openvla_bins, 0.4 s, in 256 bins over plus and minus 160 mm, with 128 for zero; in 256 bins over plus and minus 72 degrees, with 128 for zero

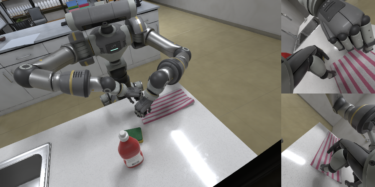R -17 35 751, 25 67 69, 92 -38 4, 25, tips 12 13 104, 12 66 105, 5 36 62, -8 34 55, -18 33 50. L 17 97 681, 20 69 70, 91 -40 13, 26, tips 12 -13 104, 13 -66 105, 5 -37 62, -8 -34 55, -18 -33 50. Camera 1502, -15 -72 -68

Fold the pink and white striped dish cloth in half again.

128 143 141 126 123 127 81 128 128 128 128 128 128 128 128 128 128 128 128 128 128 128 131 142 140 127 126 130 81 128 128 128 128 128 128 128 128 128 128 128 128 128 128 128
